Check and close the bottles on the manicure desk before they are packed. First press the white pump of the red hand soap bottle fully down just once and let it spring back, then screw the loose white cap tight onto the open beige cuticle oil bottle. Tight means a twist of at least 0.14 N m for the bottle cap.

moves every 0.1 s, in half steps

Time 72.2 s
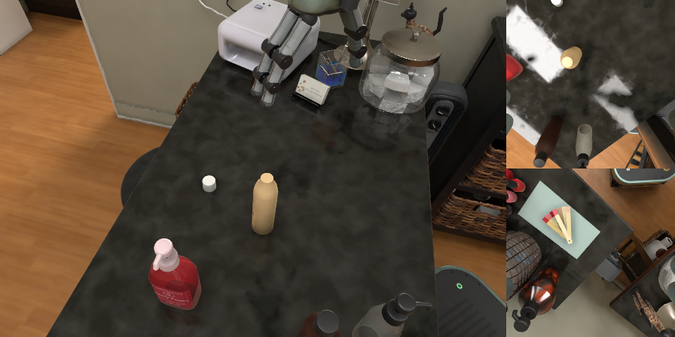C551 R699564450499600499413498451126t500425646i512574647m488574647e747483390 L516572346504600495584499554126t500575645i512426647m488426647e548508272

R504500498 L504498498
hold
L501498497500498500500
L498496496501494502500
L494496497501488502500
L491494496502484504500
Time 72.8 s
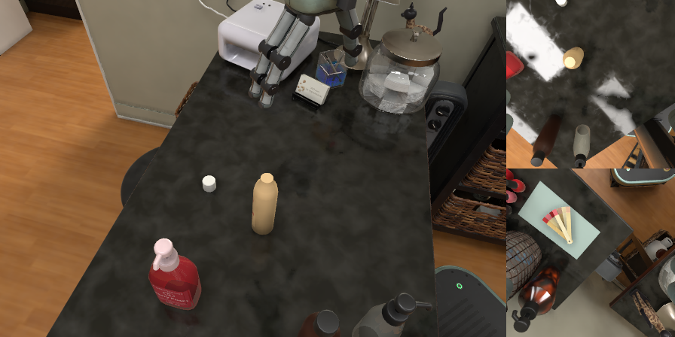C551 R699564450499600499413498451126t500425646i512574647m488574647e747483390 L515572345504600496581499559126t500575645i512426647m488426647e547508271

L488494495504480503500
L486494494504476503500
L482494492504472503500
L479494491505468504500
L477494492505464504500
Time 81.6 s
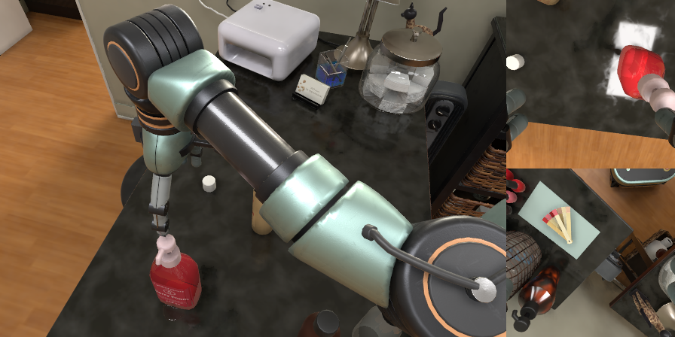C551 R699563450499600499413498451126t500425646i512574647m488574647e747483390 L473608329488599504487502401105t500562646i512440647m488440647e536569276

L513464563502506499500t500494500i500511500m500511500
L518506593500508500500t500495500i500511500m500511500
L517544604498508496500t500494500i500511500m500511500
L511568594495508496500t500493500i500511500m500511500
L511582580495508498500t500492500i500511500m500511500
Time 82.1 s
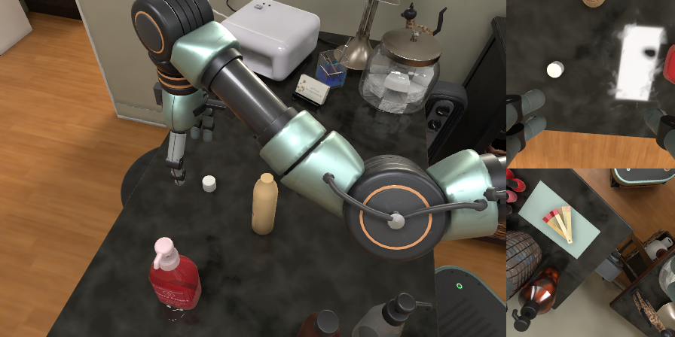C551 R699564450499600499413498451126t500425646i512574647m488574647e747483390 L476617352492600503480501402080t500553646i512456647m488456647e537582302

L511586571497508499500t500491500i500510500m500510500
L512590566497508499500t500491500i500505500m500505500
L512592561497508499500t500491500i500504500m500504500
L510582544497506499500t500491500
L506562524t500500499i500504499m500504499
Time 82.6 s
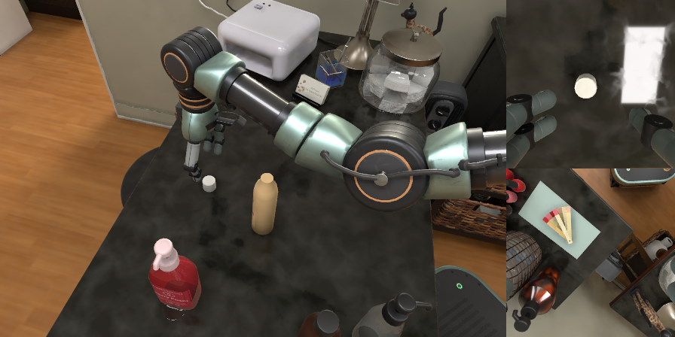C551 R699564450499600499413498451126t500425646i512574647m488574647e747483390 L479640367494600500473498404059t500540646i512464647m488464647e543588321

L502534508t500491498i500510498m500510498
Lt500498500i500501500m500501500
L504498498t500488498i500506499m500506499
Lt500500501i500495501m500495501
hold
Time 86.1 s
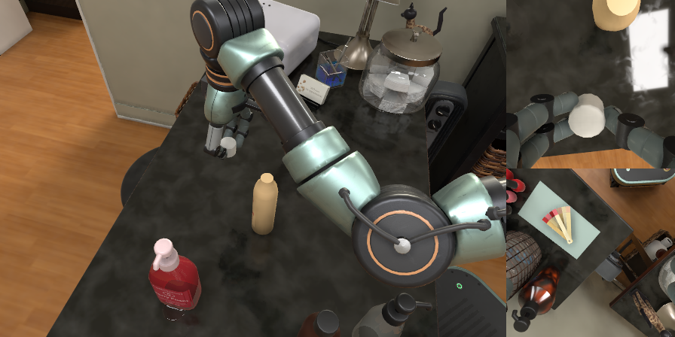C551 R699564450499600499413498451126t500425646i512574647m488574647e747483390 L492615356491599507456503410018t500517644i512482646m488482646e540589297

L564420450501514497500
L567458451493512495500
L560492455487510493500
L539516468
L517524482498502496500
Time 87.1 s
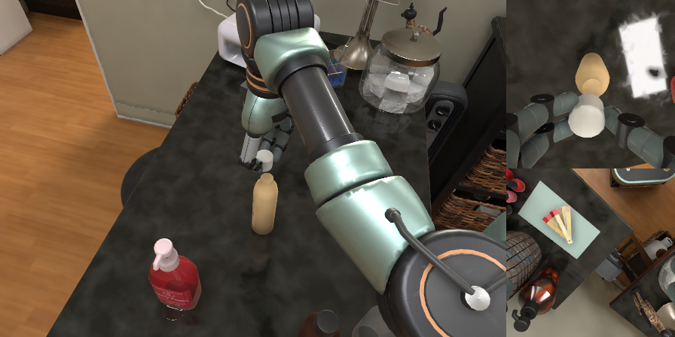C551 R699564450499600499413498451126t500425646i512574647m488574647e747483390 L507613345494600502448499414018t500517644i512482646m488482646e538573274

L511516483
L512520484
L511522487
L507524492
L504520495
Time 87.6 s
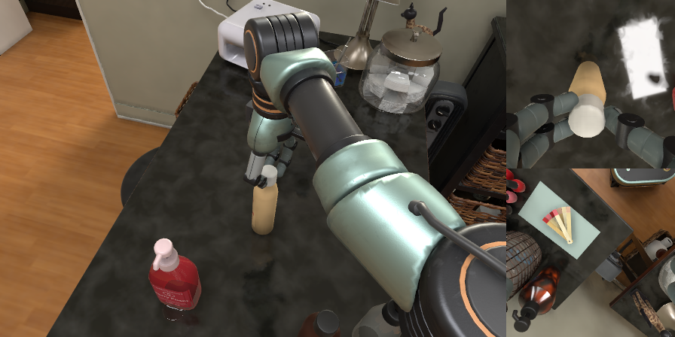C551 R699564450499600499413498451126t500425646i512574647m488574647e747483390 L508619342494600502448499414018t500517644i512482646m488482646e538563267

L504514498
L503506496
hold
hold
hold
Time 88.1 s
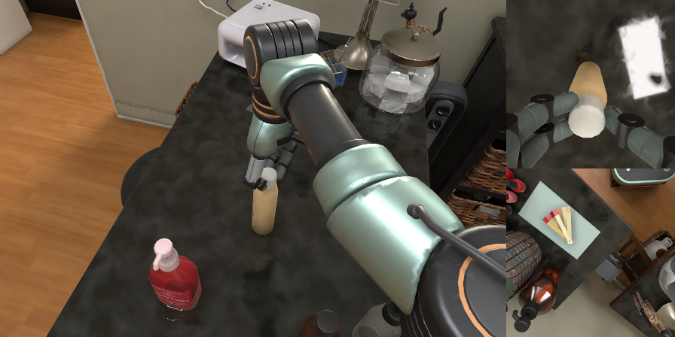C551 R699564450499600499413498451126t500425646i512574647m488574647e747483390 L508620342494600503448499414018t500517644i512482646m488482646e538564267

L503502496500502500500
L504506495498516501500
L506512494498534501500
L504518495500556500500
L503522496499572498500
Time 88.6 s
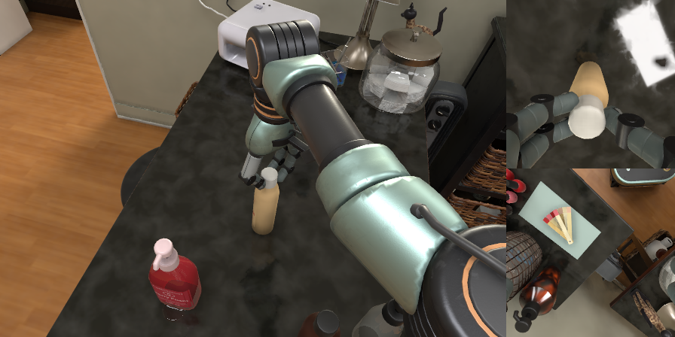C551 R700564450498600499413498451126t500425646i512574647m488574647e747483390 L509621342494600505425499434018t500517644i512482645m488482645e538564267

L503526496497578499500
L503528496497582499500
L502530495499582498500
L500530496499582498500
L502532495499582498500
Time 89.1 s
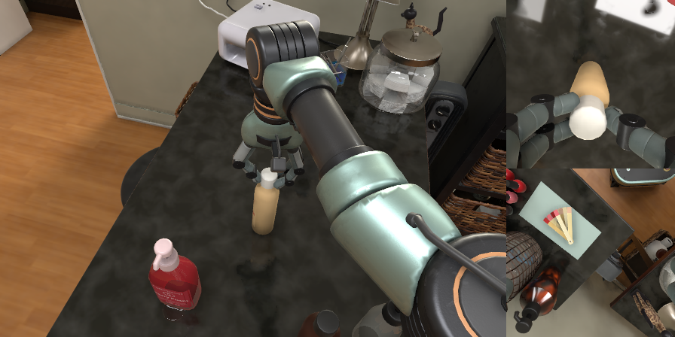C551 R700564450498600499413498451126t500425646i512574647m488574647e747483390 L509621341498600507400498502018t500518644i512483645m488483645e539568268

L503532496499582498500
L503532496497582499500
L501532497497582499500
L503534496498580496500
L503534496498582496500
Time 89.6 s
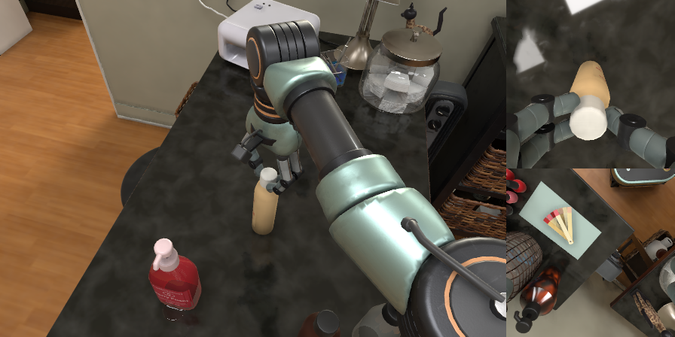C551 R700564450498600499413498451126t500425646i512574647m488574647e747483390 L508621340502600506428498569018t500518643i512483644m488483644e539571269

L503532496499584498500
L504534495499582498500
L504534495498580496500
L504534495498582496500
L503534494498584496500
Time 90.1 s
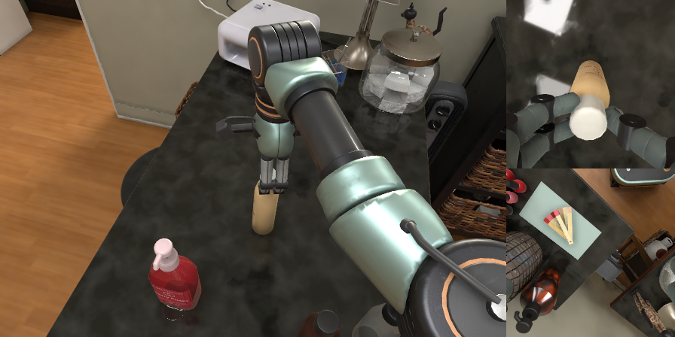C551 R700564450498600499413498451126t500425646i512574647m488574647e747483390 L506621340505600502494499600018t500518643i512483644m488483644e539572270

L503534494498580496500
L503534494498580496500
L503534494501582497500
L503534494501580497500
L503534494498582496500
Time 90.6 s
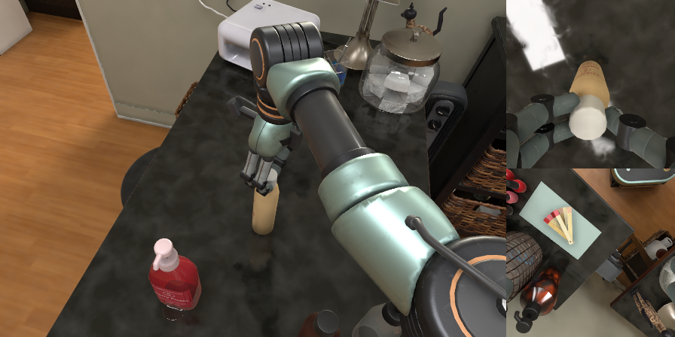C551 R700564450498600499413498451126t500425646i512574647m488574647e747483390 L506621341504600498563499577018t500518643i512483645m488483644e539569269

L503534494498580496500
L501534493498580496500
L500534491498578496500
L501534493498572496500
L501536493498558496500
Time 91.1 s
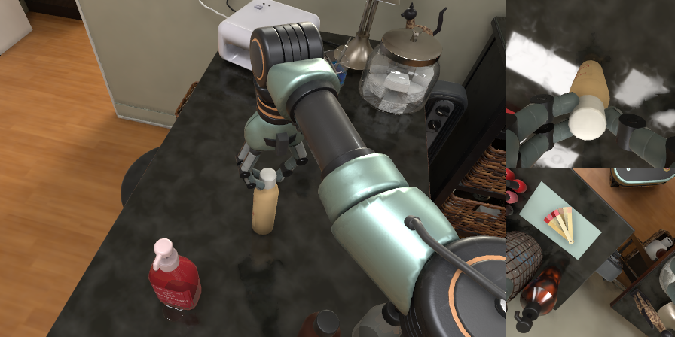C551 R700564450498600499413498451126t500425646i512574647m488574647e747483390 L505622342501600494598501520018t500517643i512483645m488482644e539570269

L501534493498548496500
L501534493498538496500
L499534494498534496500
L499536494498534496500
L501536493498534496500
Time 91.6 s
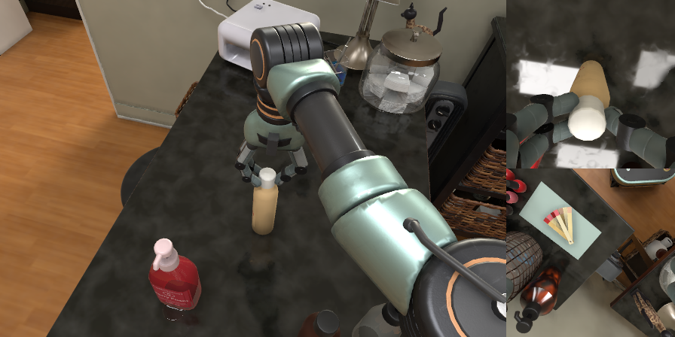C551 R701564450498600499413498451126t500425646i512574647m488574647e747483390 L505622343498600494599501486018t500517643i512483644m488482644e539571269

L499534494498534496500
L499534494498534496500
L499536494500534496500
L499536494500534496500
L498534492498532496500
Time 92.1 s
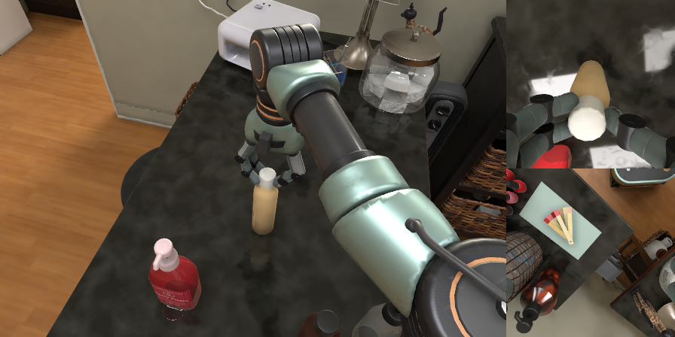C551 R701564450498600499413498451126t500425646i512574647m488574647e746482390 L506622343496600495590501456018t500517643i512483644m488482644e539570269

L499534494498524496500
L495504498500500500500
hold
hold
hold
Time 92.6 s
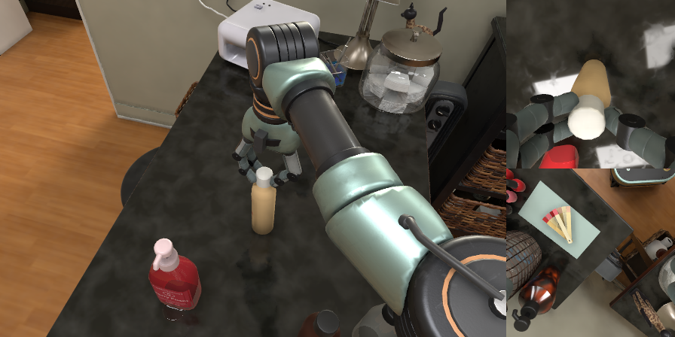C551 R699563450499600499413498451126t500425646i512574647m488574647e747483390 L505621344496600495589501454018t500517643i512482645m488482645e539568269

hold
hold
L501500497
hold
hold
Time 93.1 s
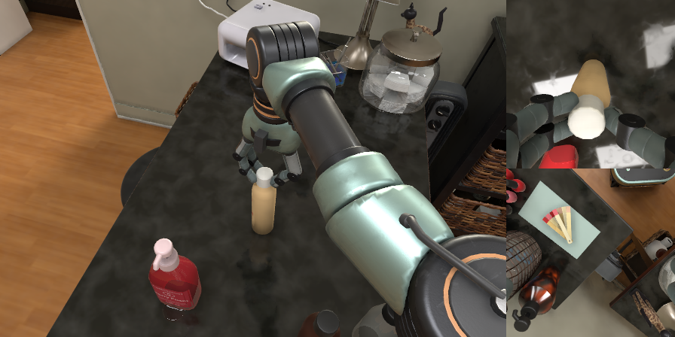C551 R699563450499600499413498451126t500425646i512574647m488574647e747483390 L505621344496600495589501454018t500517643i512482645m488482645e539568268

hold
hold
L504498498
hold
hold
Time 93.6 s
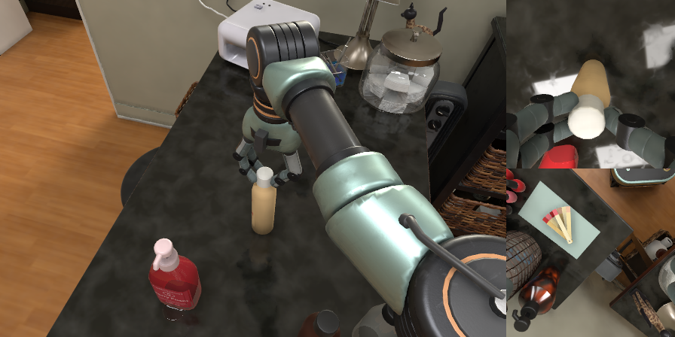C551 R699563450499600499413498451126t500425646i512574647m488574647e747483390 L505621344496600495589501454018t500517643i512482645m488482646e539568268

hold
Lt500476489i500519493m500520493
L503498496t500488496i500510497m500510497
Lt500501500i500501500m500501500
Lt500502500i500499500m500499500
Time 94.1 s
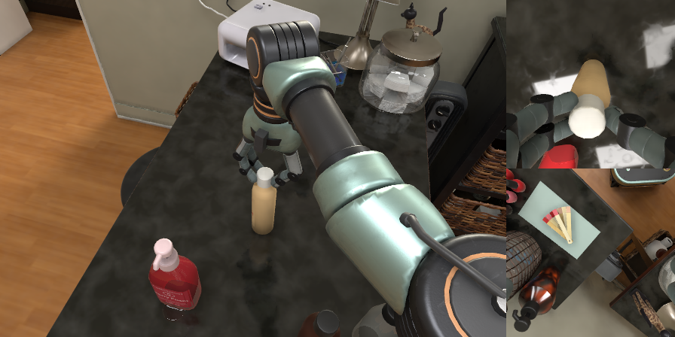C551 R699563450499600499413498451126t500425646i512574647m488574647e747483390 L505621344496600495589501454020t500519644i512482646m488481646e539568268

Lt500502500i500497500m500497500
Lt500503500i500496500m500496500
Lt500509500i500490500m500490500
Lt500517500i500484500m500485500
L504498498t500514501i500487501
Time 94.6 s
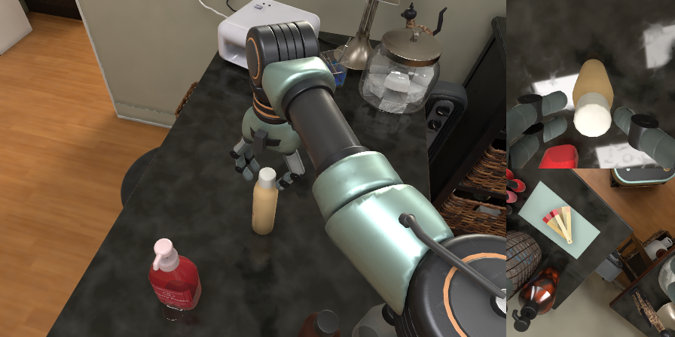C551 R699563450499600499413498451126t500425646i512574647m488574647e747483390 L505621343496600494589501454044t500531644i512470646m488470646e539568268

Lm500492500
Lt500503501
hold
hold
L503488496
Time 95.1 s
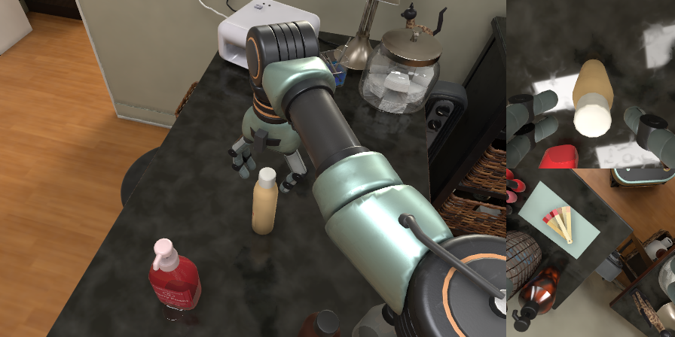C551 R699563450499600499413498451126t500425646i512574647m488574647e747483390 L505621344496600495589501454055t500537645i512465647m488465646e539568268

L503474496
L503448496
L505422497
L505418497
L505432497
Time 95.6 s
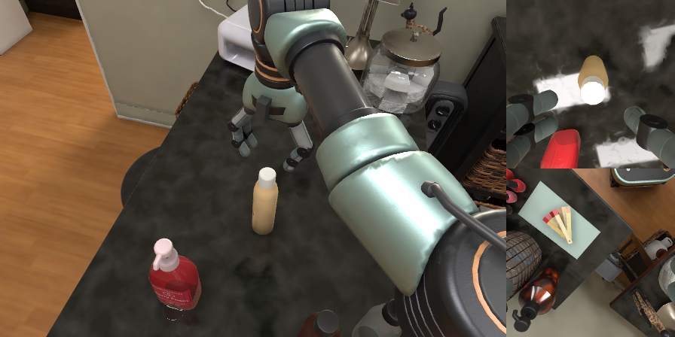C551 R699563450499600499413498451126t500425646i512574647m488574647e747483390 L505605344496600495589501454055t500537645i512465647m488465646e537560268

L503456496
hold
L503496496
hold
L504498498500500500500
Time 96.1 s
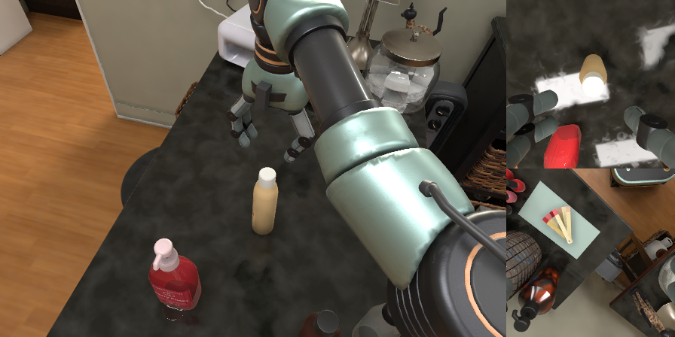C551 R699563450499600499413498451126t500425646i512574647m488574647e747483390 L505601343496600494589501454055t500537645i512465647m488465646e537561270

hold
hold
hold
hold
hold
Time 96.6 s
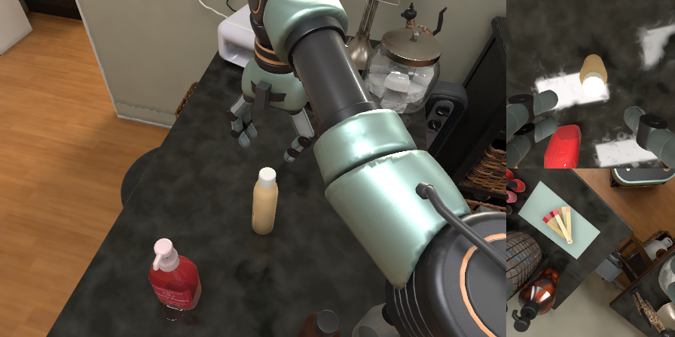C551 R699563450499600499413498451126t500425646i512574647m488574647e747483390 L505602344497600494589501454055t500537645i512465647m488465646e537562270

hold
hold
hold
hold
hold
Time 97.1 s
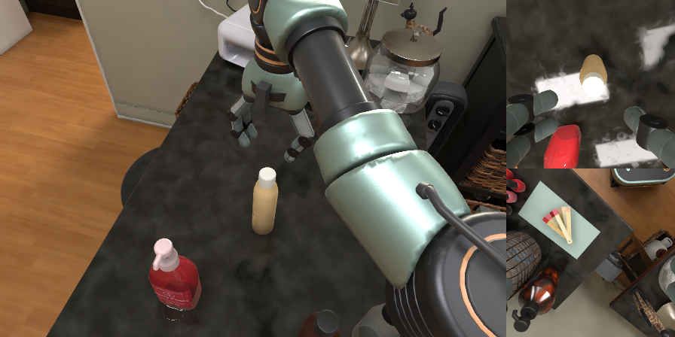C551 R699563450499600499413498451126t500425646i512574647m488574647e747483390 L505602344497600494589501454055t500537645i512465647m488465646e537562270

hold
hold
hold
hold
hold
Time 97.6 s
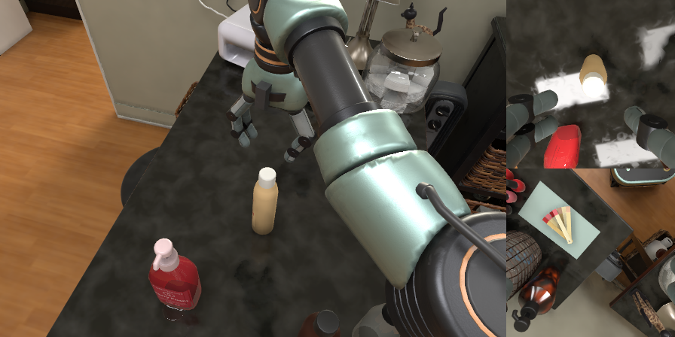C551 R699563450499600499413498451126t500425646i512574647m488574647e747483390 L505602344497600494589501454055t500537645i512465647m488465646e537562270

done
